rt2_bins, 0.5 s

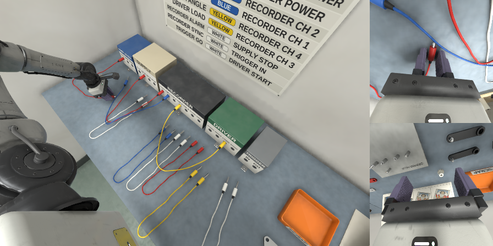R 356 -446 957, 0 0 -100, 0 100 0, 94. L 237 693 840, 17 -12 -98, -57 -82 0, 24. Base. Head 50 62. Camera 201 49 1510, 30 36 -88, 77 -64 0

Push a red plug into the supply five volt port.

0 128 128 128 128 128 128 0 127 129 127 128 128 128 255 128 128 128 128 128
